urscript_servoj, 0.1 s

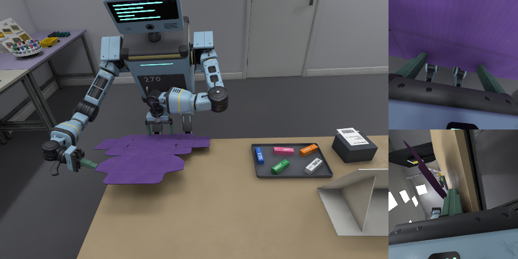R joints 74 24 -15 49 101 -83 5, 659 -227 53, 22 94 -27, -6 -26 -96, 0. L joints 99 15 -92 116 70 -92 100, 350 4 -11, 1 0 -100, 0 -100 0, 110. Torso joints 395. Base. Camera 1389 281 782, -80 -7 -60, -4 100 -6
servoj([1.2933, 0.4215, -0.2612, 0.8587, 1.7693, -1.4547, 0.0934]) # right
rq_move(255) # right
servoj([1.7217, 0.2695, -1.6047, 2.0239, 1.2194, -1.6026, 1.7536]) # left
rq_move(0) # left
set_torso([0.395])
set_base([0.000, 0.000, 0.0000])

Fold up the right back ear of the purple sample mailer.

servoj([1.2861, 0.3776, -0.2770, 0.8861, 1.7452, -1.4152, 0.1147]) # right
servoj([1.7173, 0.2693, -1.6092, 2.0203, 1.2133, -1.5990, 1.7523]) # left
